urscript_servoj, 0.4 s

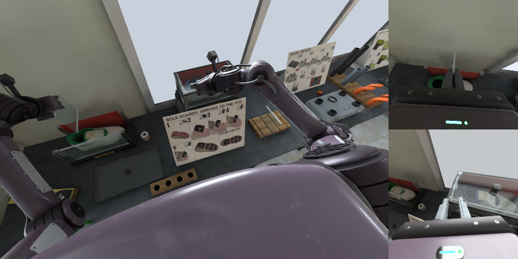R joints 18 52 -12 123 -55 -37 -96, 565 -199 1223, 77 29 -57, 34 -94 -1, 24. L joints 28 17 18 92 -59 -68 -133, 666 360 1203, 73 3 -68, 5 -100 0, 3. Torso joints 930. Base. Camera 121 -25 1626, 49 -19 -85, -35 -94 0
servoj([0.3208, 0.9076, -0.2180, 2.1398, -0.9615, -0.6434, -1.6719]) # right
rq_move(200) # right
servoj([0.4937, 0.2905, 0.3075, 1.6130, -1.0321, -1.1824, -2.3245]) # left
rq_move(247) # left
set_torso([0.930])
set_base([0.000, 0.000, 0.0000])

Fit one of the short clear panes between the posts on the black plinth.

servoj([0.3183, 0.9082, -0.2175, 2.1397, -0.9585, -0.6429, -1.6740]) # right
servoj([0.5022, 0.4155, 0.3803, 1.3977, -1.0268, -0.9974, -2.4702]) # left
rq_move(255) # left
set_base([0.000, 0.000, -0.0001])
